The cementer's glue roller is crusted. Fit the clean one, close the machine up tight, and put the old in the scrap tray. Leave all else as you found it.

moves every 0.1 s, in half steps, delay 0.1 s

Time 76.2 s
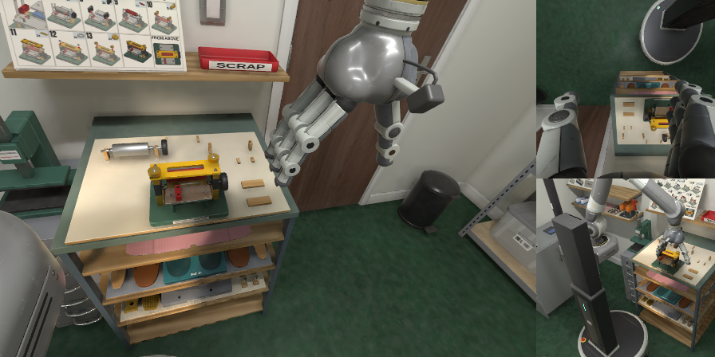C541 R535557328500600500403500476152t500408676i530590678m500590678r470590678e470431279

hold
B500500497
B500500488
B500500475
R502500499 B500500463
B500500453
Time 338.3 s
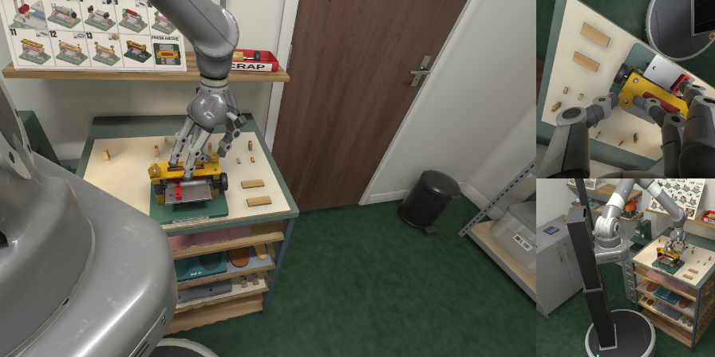C541 R481606386500600500427500432022t500477675i530595676m500522677r470598675e418473344

hold
Rt500510497m500484495r500499500
Rt500503499m500495499
Rt500499500m500501500r500501500
R500500500500492500500t500498500m500502500r500501500
R500500500500454500500t500497500m500503500
R500500500499416498500t500496500m500504500
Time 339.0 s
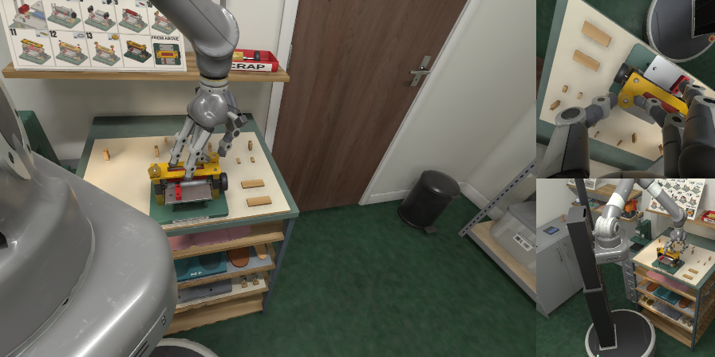C541 R480606387500600500438500422027t500474676i530595676m500525678r470599675e420471344

R500500500500398500500t500494500i500514493m500505500r500512492
R499500498500394500500i500517491r500519488
R499498498500394500500i500516490r500520487
R500498500500394500500i500516489r500514490
R500500500500396500500i500513491r500507494
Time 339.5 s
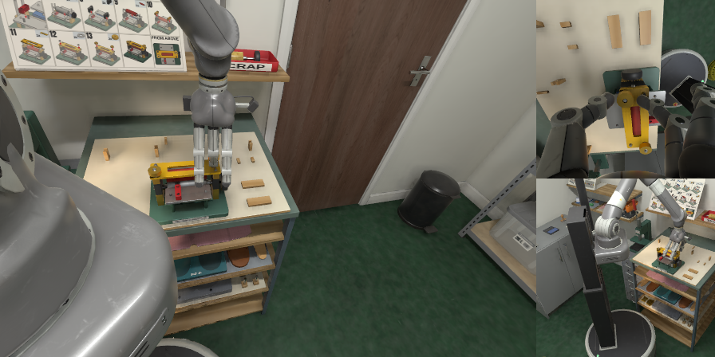C541 R480606386500600500524500403038t500468676i530612666m500529678r470619662e431463343

R500500500500396500500i500509493r500504496
R500500500498394501500
R500498500498394501500i500503497r500502498
R500498500500396500500
R499500498500396500500
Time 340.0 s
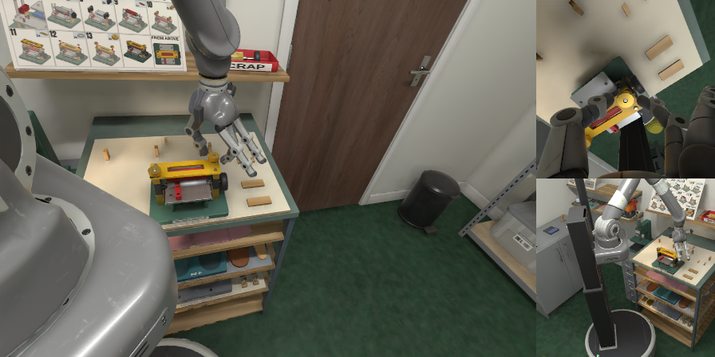C541 R480606387501600500598499479038t500468676i530622659m500529678r470624657e447455341

R500500500498396501500i500503497
R500500500498396501500
R500500500501396502500
R502500499501396502500
R502498499500396500500
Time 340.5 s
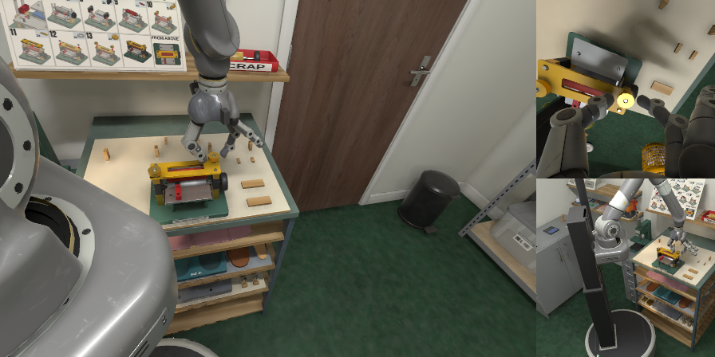C541 R480606387500600500576499565038t500468676i530622659m500529678r470624657e458453339

R500498500500396500500
R500500500498396501500
R502500499498396501500
R502500499500396500500
R500500500500396500500
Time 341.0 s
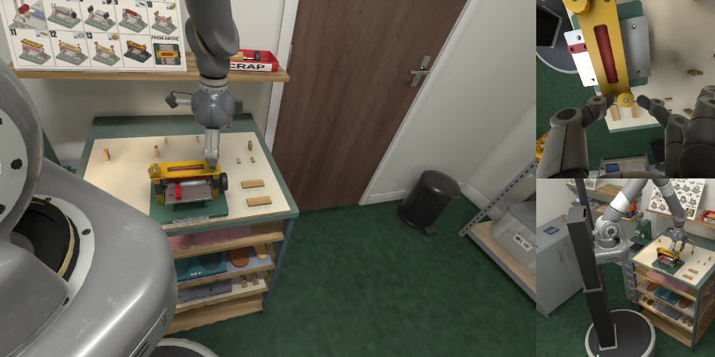C541 R480606387500600500484500599038t500468676i530622659m500529678r470624657e471452337

R500500500500396500500
R500500500500394500500e531504493
R500500500500394500500
R500500500500396500500
R502500499500396500500
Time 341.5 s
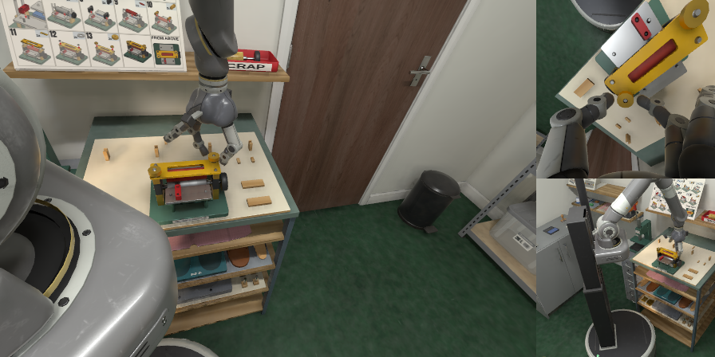C541 R480606387500600500404500528038t500468676i530622659m500529678r470624657e483453334

R500500500500396500500
R500500500500396500500
R500500500500396500500
R500500500500396500500
R500500500500396500500
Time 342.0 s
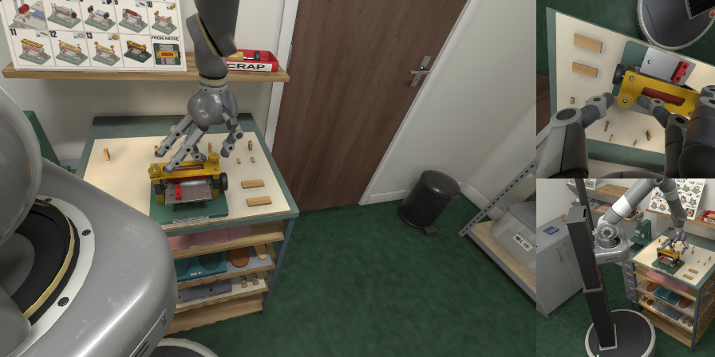C541 R480606387500600500420500440038t500468676i530622659m500529678r470624657e492455332

R500500500500396500500
R500500500500402500500
R500500500500440500500
R500502500500482500500
hold
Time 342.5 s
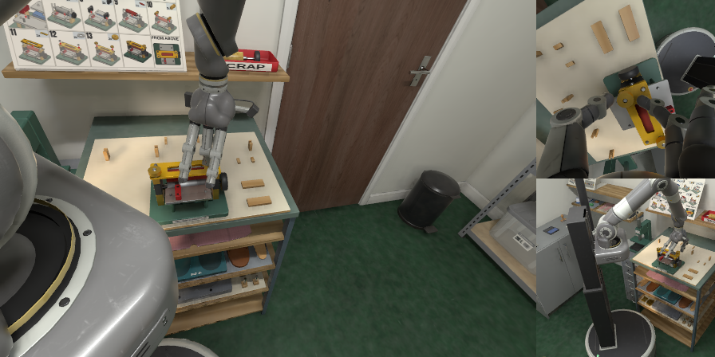C541 R480606387500600500485500401038t500468676i530622659m500529678r470624657e501458330

R500500500
Rt500504500i500503497m500496500
R502498499500500500500t500505500m500495500
Rt500505500m500495500
R500500500t500505500i500503497m500495500
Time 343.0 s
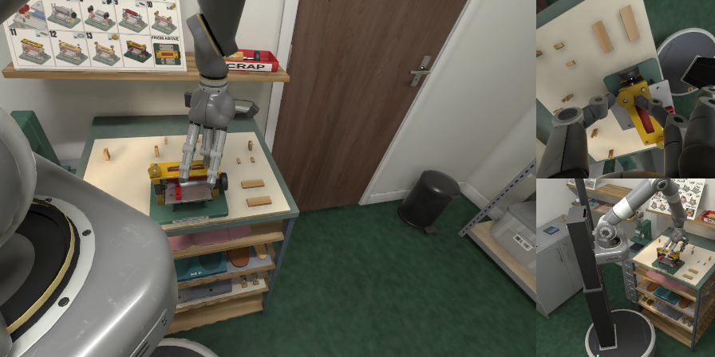C541 R480606387500600500485500401030t500472676i530622660m500525678r470624657e501458330

Rt500505500m500495500
Rt500501500m500495500
R500500500500508500500t500503499i500503497m500495498r500499501
R500500500500546500500t500508497i500500499m500487495r500494505
R500500500500586500500t500514495i500496503m500480492r500493506
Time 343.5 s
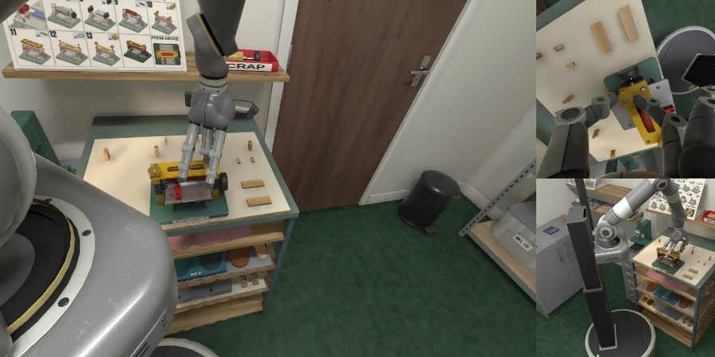C541 R480606387500600500477500403025t500474676i530620661m500522678r470624657e500458330

R500500500500602500500t500514495i500494505m500479492r500492506
R500500500500606500500t500514495i500495504m500479492r500492506
R500498500500606500500i500496503r500492506
R500498500500606500500r500492505e456488510
R500498500500606500500i500497502r500492505
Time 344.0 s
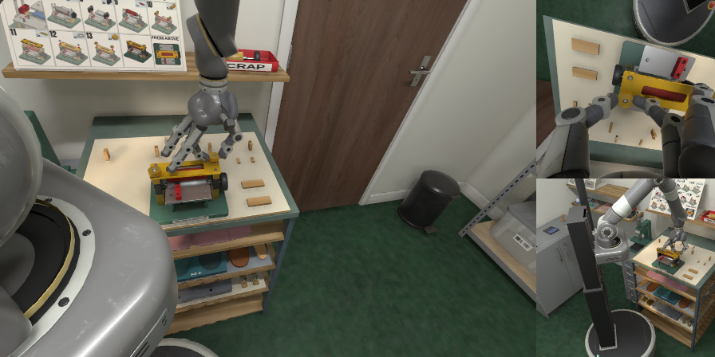C541 R480606387500600500403500475023t500476675i530610669m500522678r470610668e489454333

R500498500500604500500r500492505
R500498500500604500500r500492505
R500498500500606500500i500499501r500492504
R500498500500606500500
R502498499500604500500r500495502
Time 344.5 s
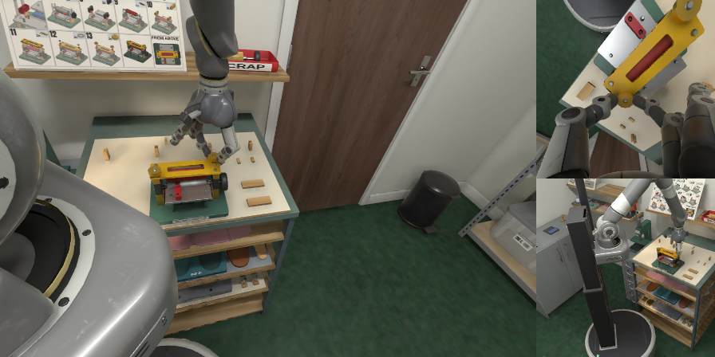C541 R480606387500600500422500562023t500476675i530609670m500521678r470599674e481453335

R502498499500604500500
R502498499499604498500
R502498499499604498500
R502498499500606500500
R502498499500606500500
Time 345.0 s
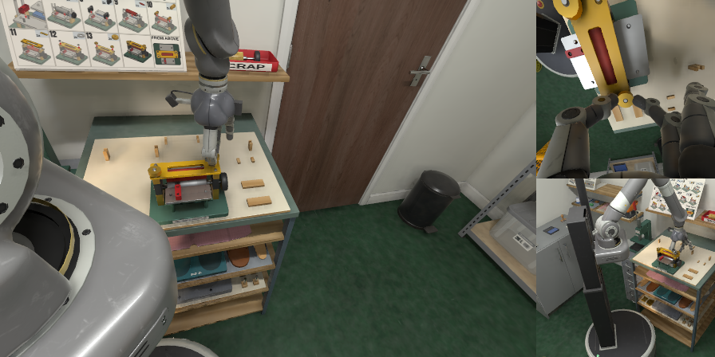C541 R480606387500600500522500597023t500476675i530606672m500522678r470596676e467452337

R502498499500604500500
R502498499500604500500
R502498499500604500500
R502498499500606500500e445508509
R500498497500606500500
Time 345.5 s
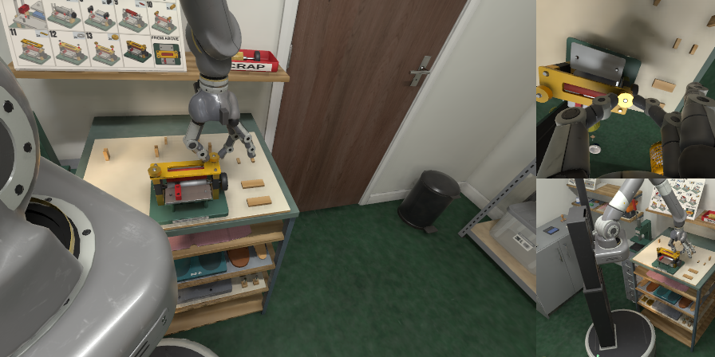C541 R480606387499600500595501532022t500476675i530606672m500521678r470596676e455454340

R499498498499604498500
R499498498499604498500
R500498497500604500500
R499498498502604499500
R499500498500606500500
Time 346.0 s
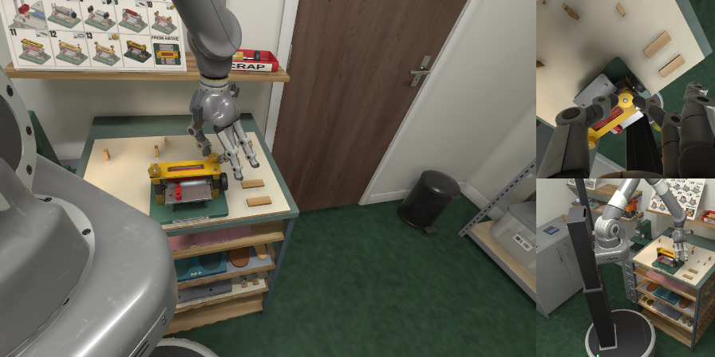C541 R480606387500600500583500444022t500476675i530606672m500521678r470596676e444457341

R500498500500606500500
R500498500499604498500
R499498498499604498500
R500498500500606500500
R500498500500606500500
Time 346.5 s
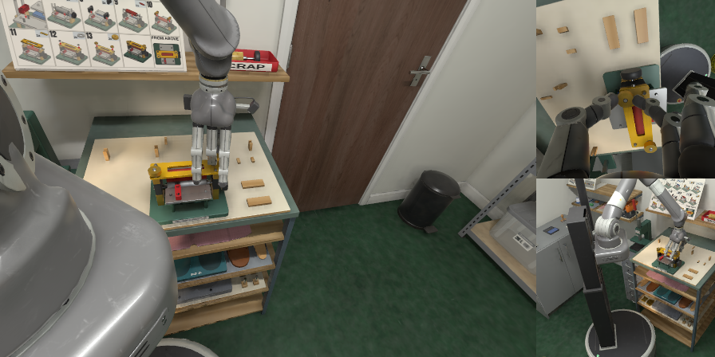C541 R480606387500600500485500401022t500476675i530606672m500522678r470596676e427466343

R500498500500604500500
R500498500502596499500
R500498500502560499500
R500498500500520500500
hold
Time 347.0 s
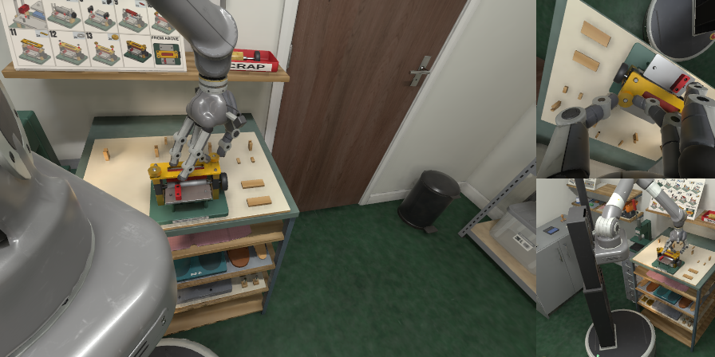C541 R480606387500600500426500433022t500476675i530606672m500521678r470596676e418473344

hold
Rt500507498m500489496
Rt500500501i500501500m500499500
Rt500498500m500501500
R500498500499492498500t500497500m500502500
R500500500499454498500t500496499i500500501m500503499
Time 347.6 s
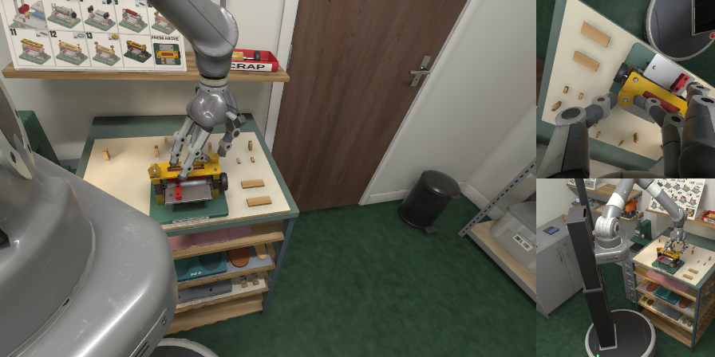C541 R480606387500600500427500432026t500474676i530606671m500524678r470596676e418473344

R500500500500414500500t500495500i500505497m500506500r500508496
R503500497500398500500i500510492r500518490
R503500497500396500500i500508494r500520488
R500500500498394501500t500498500i500512490r500518488
R500498500498394501500i500511491r500512491
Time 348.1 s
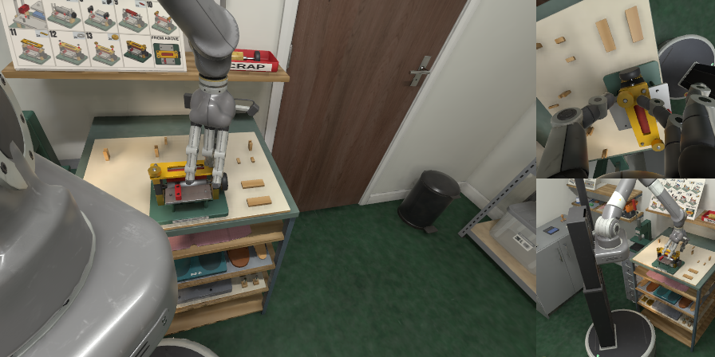C541 R480606387500600500503500400037t500469676i530610669m500529678r470614665e427465343

R500498500500394500500i500510492r500507494
R499500498500396500500i500507495r500503497
R499500498500396500500r500502498
R500500500500396500500i500505496r500504496
R500498500498396501500i500506495
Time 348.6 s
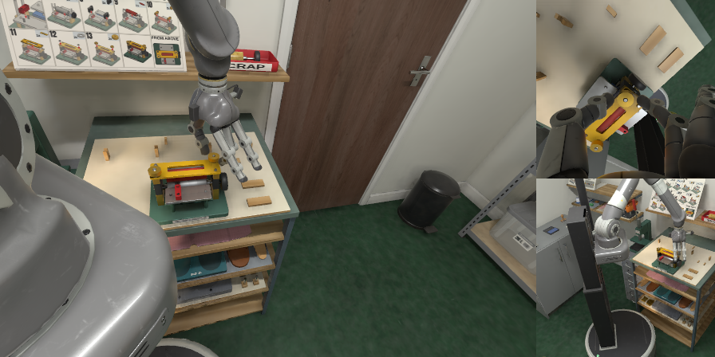C541 R480606387501600500592499460038t500468676i530620661m500530678r470621660e444457341

R500498500498396501500r500505496
R501500502501394502500
R502500499501396502500r500503497
R502498499500396500500
R500500500500396500500
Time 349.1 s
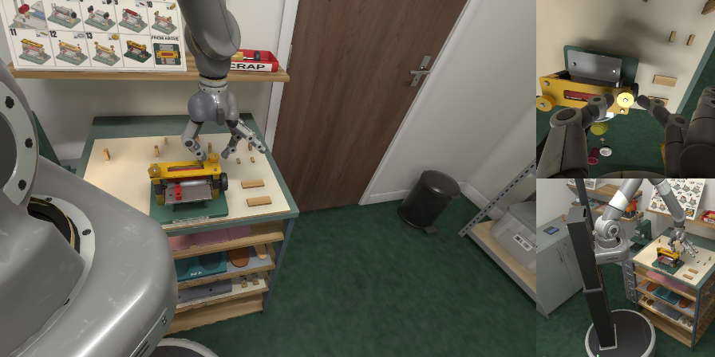C541 R480606387500600501582499557038t500468676i530623658m500530678r470625656e458453339

R500500500498396501500
R502500499498396501500
R500500500500396500500
R500500500500394500500
R500500500500394500500
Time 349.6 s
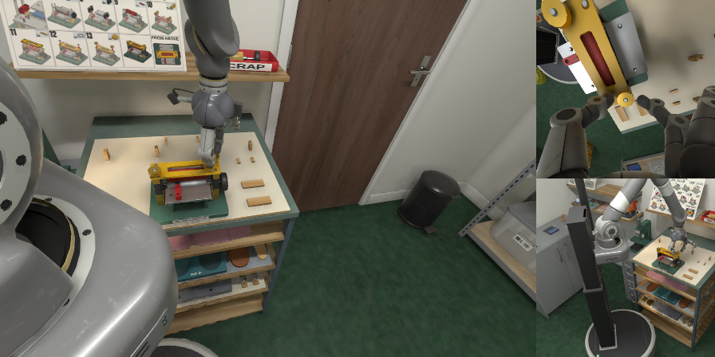C541 R480606387500600500493500600038t500468676i530623658m500530678r470625656e470452337

R502500499500396500500
R502500499500396500500
R500500500500396500500
R500500500500396500500
R500500500500396500500
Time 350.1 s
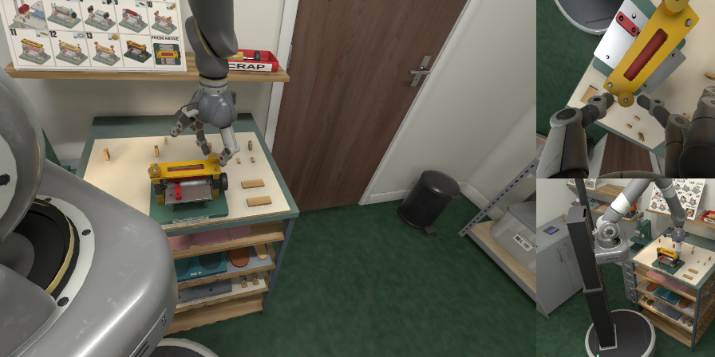C541 R480606387500600500417500555038t500468676i530623658m500530678r470625656e479452335

R500500500500396500500
R500500500500396500500
R500500500500396500500e533508493
R500500500500396500500
R500500500499396498500
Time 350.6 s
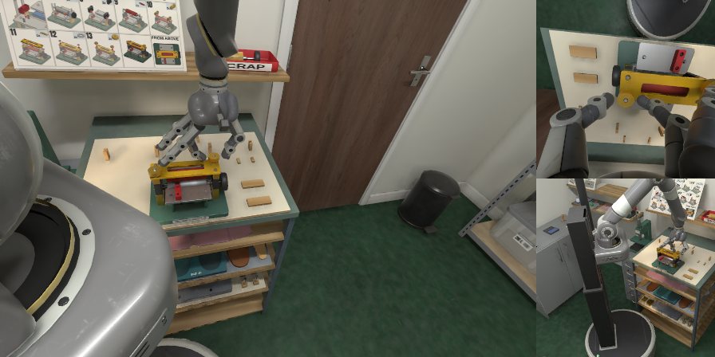C541 R480606387500600500414500449038t500468676i530623658m500530678r470625656e492455332

R500500500499396498500
R500500500498394501500
R500500500500402500500
R502500499500440500500
R499500498
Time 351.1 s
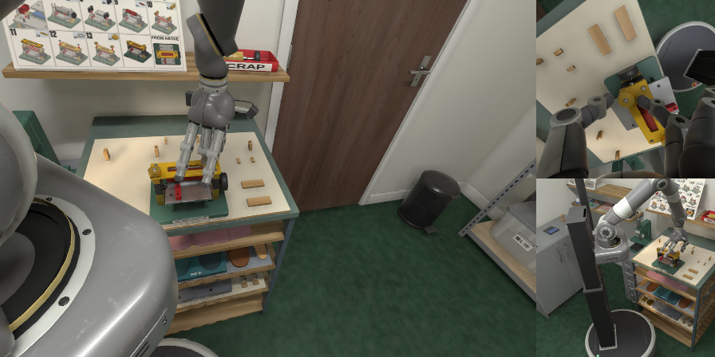C541 R480606386500600500484500401038t500468676i530623658m500530678r470625656e500458331

hold
hold
Rt500504500m500495500
R500500500501500502500
R500500500t500504500m500494500
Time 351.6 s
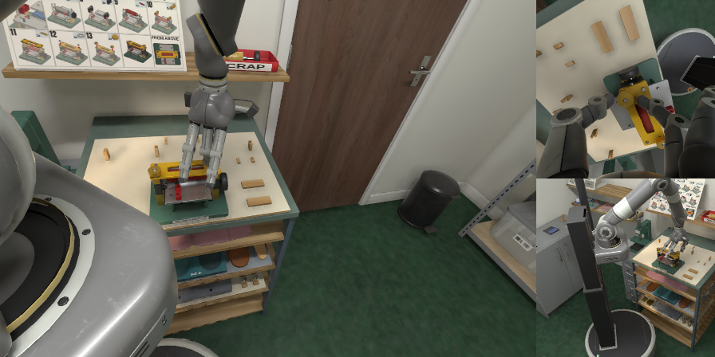C541 R480606387500600500485500401033t500471676i530623658m500526678r470625656e501458330

R502500499500500500500t500504500m500495500
Rt500504500m500495500
R500500500500508500500t500504500m500499499
R500500500500546500500t500502499i500501499m500494498r500499501
R500500500500586500500t500507498i500498502m500486495r500493506
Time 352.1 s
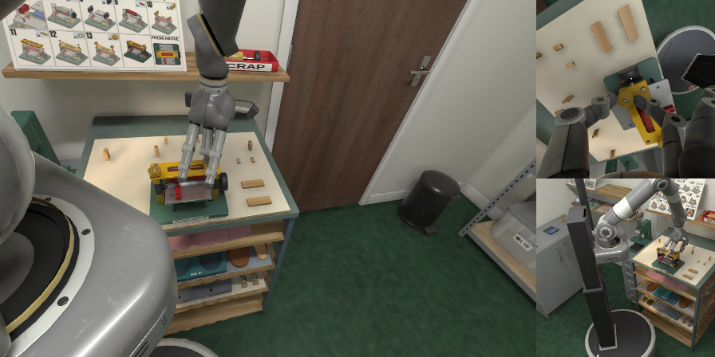C541 R480606387500600500470500405026t500474676i530623658m500523678r470625656e499457331

R500500500500602500500t500512496i500494505m500478492
R500498500500606500500t500513495i500491507m500478491r500493506
R500498500500606500500t500514495i500491507m500478491r500492506
R501498502500606500500i500494504r500492506
R501498502500606500500i500498502r500492506
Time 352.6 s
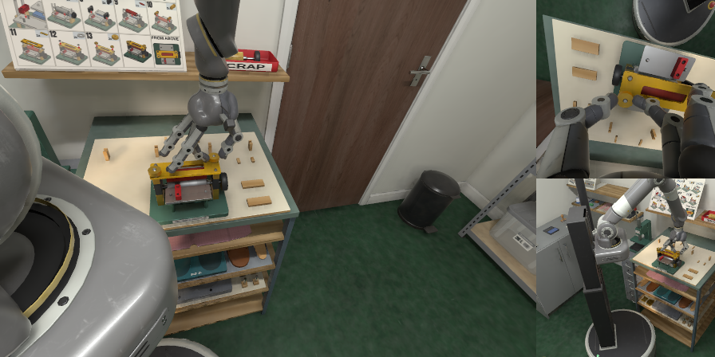C541 R480606386500600500403500475023t500475675i530609670m500522678r470614666e490454333

R501498502500604500500r500492505
R501498502500604500500i500501499r500492505e454492510
R500498500500606500500i500499501r500493504
R500498500500606500500i500496502m500477491r500493504
R502498499500604500500
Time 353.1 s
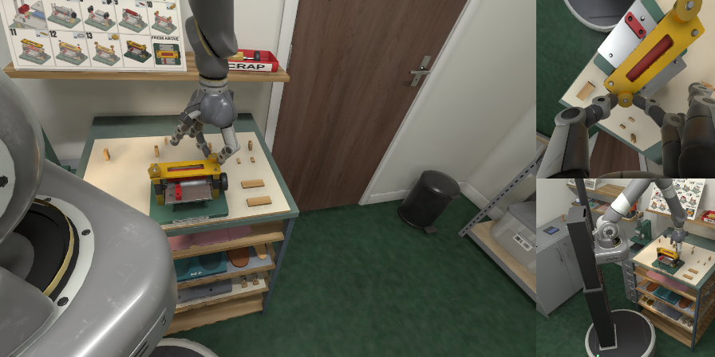C541 R480606387500600500428500570023t500475675i530607671m500521678r470602673e478452335

R502498499500604500500
R502498499500606500500i500496502r500497501
R502498499500606500500i500495502
R502498499500606500500
R502498499500604500500i500495502r500497501
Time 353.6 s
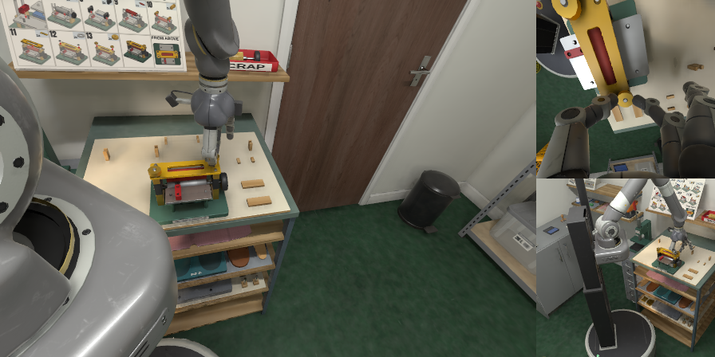C541 R480606387500600500522500597023t500475675i530599674m500521678r470597675e467452338

R502498499500604500500i500495502m500478491
R500498497500604500500
R500498497500606500500
R500498497500606500500
R499498498500604500500
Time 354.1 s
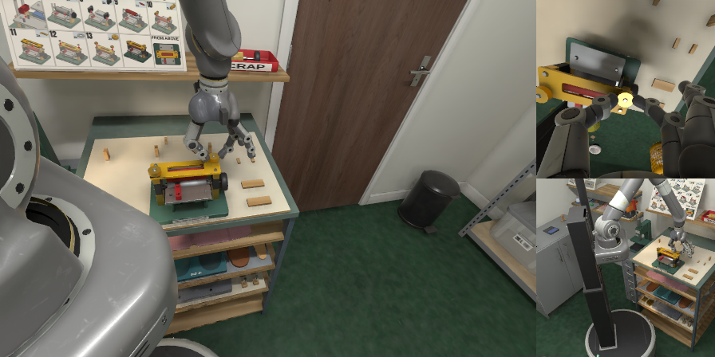C541 R480606387500600500595500532023t500475675i530595676m500521678r470595676e456454340

R499498498500604500500
R499498498500604500500
R499498498499604498500
R499498498499606498500
R500498500500606500500
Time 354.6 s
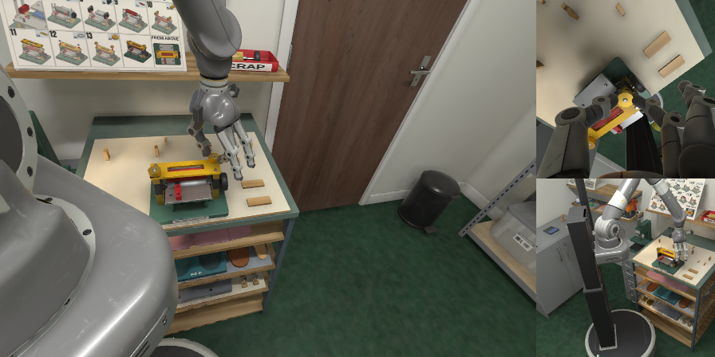C541 R480606387500600500583500444023t500475675i530595676m500521678r470595676e445457341

R500498500500604500500
R500498500500604500500
R500498500500604497500
R500498500499606498500
R500498500500606500500
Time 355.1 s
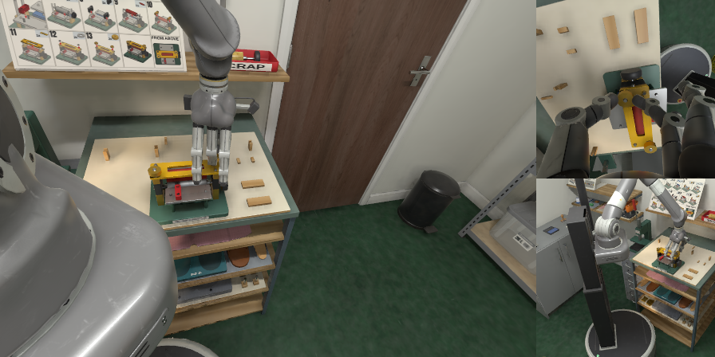C541 R480606386500600500485500401023t500475675i530595676m500521678r470595676e428466343

R500498500500604500500
R500498500500598500500
R500498500500560500500
hold
hold
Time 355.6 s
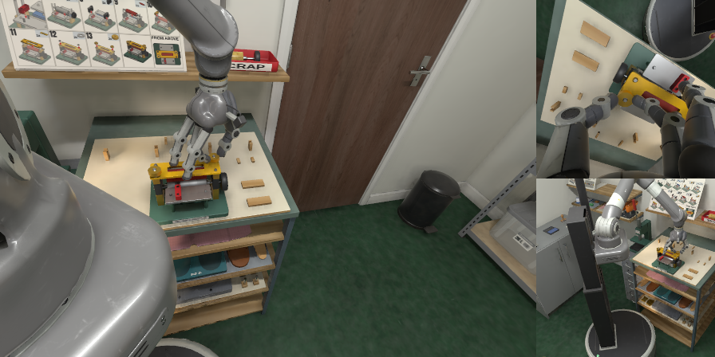C541 R480606387500600500426500432023t500475675i530595676m500521678r470595676e419472344

hold
R501498502500500500500
Rt500510497m500483494
Rt500503499m500494498
Rt500499500m500501500
Rt500498500m500502500
R500500500499492498500t500496500m500502499
R499500498499454498500t500495500m500503499
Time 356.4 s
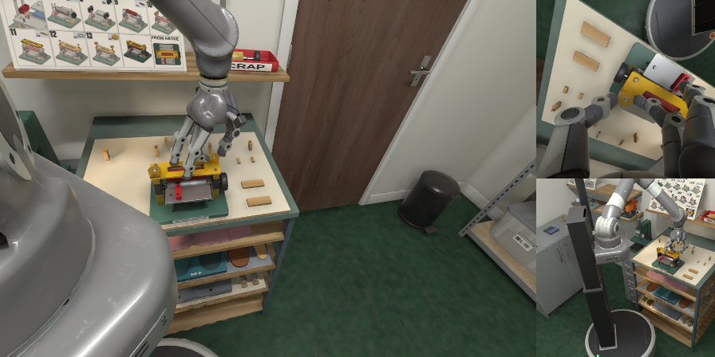C541 R480606387500600500427500432027t500474675i530595676m500525679r470595676e419472344

R500500497500414500500i500514493m500506499r500514493
R502500499500398500500t500497500i500517491m500505500r500520489
R502500499500396500500t500498501i500517490r500522486
R498498501500394500500i500516489r500515489
R500498500498394501500i500513490r500510492
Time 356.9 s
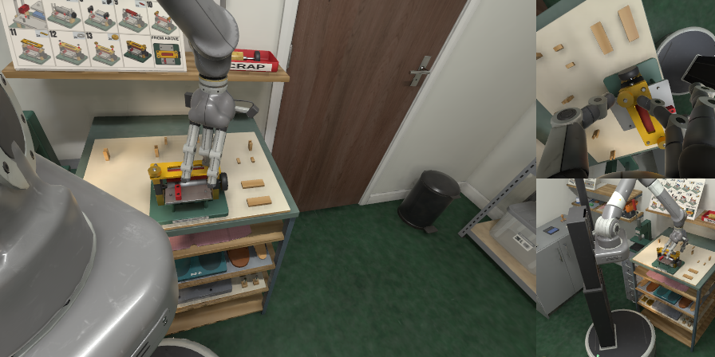C541 R480606387501600500503500400037t500469676i530613666m500530678r470616664e431463343

R502500499498396501500t500499500i500509493r500506495
R500500500500396500500
R497498500501394502500i500504496
R499498498500394500500i500503497r500501499
R502500499500396500500
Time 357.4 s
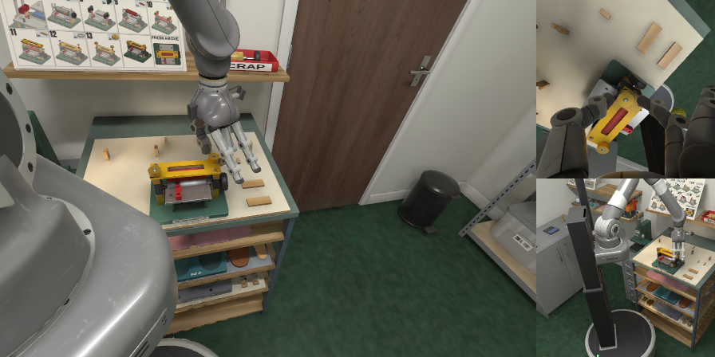C541 R480606387500600500582500443039t500468676i530623659m500530678r470624658e443457341

R500500500498396501500i500504496
R500500500498396501500i500504496
R500500500500396500500
R502498499500396500500
R502498499500396500500i500503497
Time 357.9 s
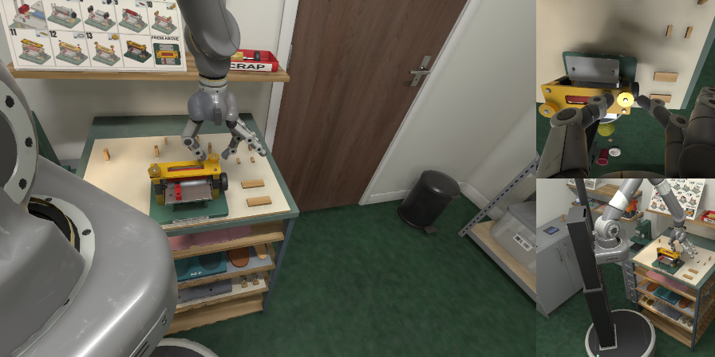C541 R480606387501600500587499549039t500468676i530622659m500530678r470625657e458453339

R500500500498396501500
R500500500498396501500i500503497
R500500500500396500500
R500500500500396500500
R502500499500396500500
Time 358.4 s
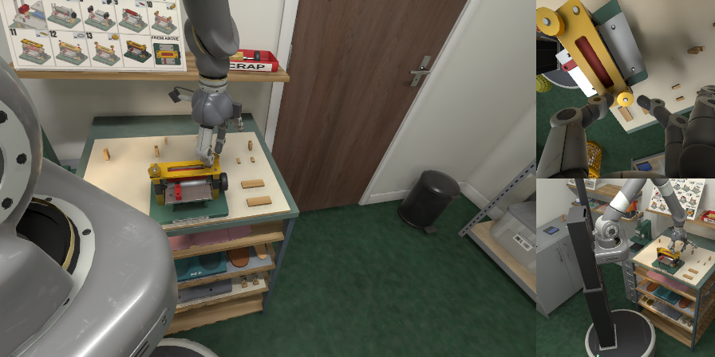C541 R480606387501600500504500600039t500468676i530621660m500530678r470625657e470452337

R502500499498396501500i500503497
R500500500498396501500
R500500500500396500500e533504493
R500500500500396500500i500503497
R500500500500396500500
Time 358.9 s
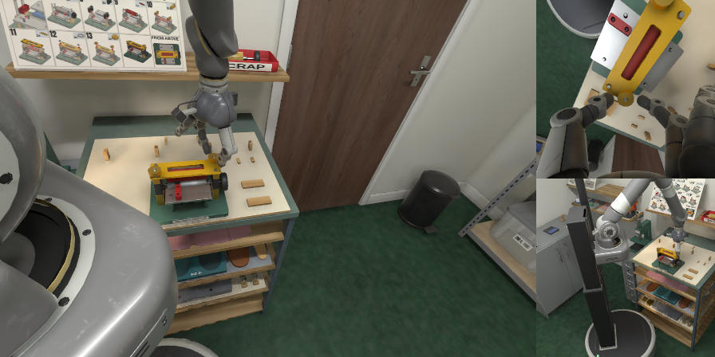C541 R480606387500600500417500556039t500468676i530620661m500530678r470625657e481453335

R500500500500394500500i500503497
R500500500500394500500i500503497
R500500500500396500500i500503497
R500500500500396500500i500503497
R500500500500396500500i500503497
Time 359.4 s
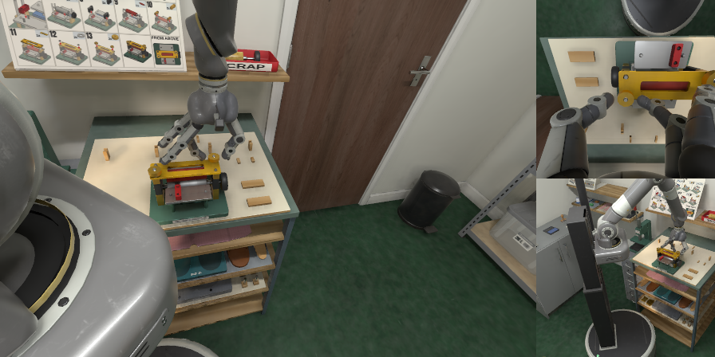C541 R480606387500600500409501458039t500468676i530617663m500530678r470625657e492455332

R500500500498396501500
R500500500498396501500i500505496
R502500499500402500500i500506495
R499500498500440500500
Ri500505496
